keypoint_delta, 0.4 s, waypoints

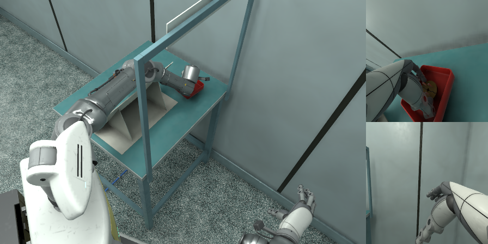R 367 884 364, 5 70 71, 81 -45 39, 104, tips 9 -10 133, 25 112 135, 7 113 135, -11 113 131. L 91 1205 1144, 0 100 0, 10 0 -100, 28, tips 15 -20 123, 17 -80 124, 7 -49 67, -11 -47 60. Base. Camera 1220, 4 80 60, 100 -5 0

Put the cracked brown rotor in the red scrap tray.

R500500500t500500500i500500500r500500500 L500500501501500495500500504t500501501i500499500m500500500r500501501 B500500500
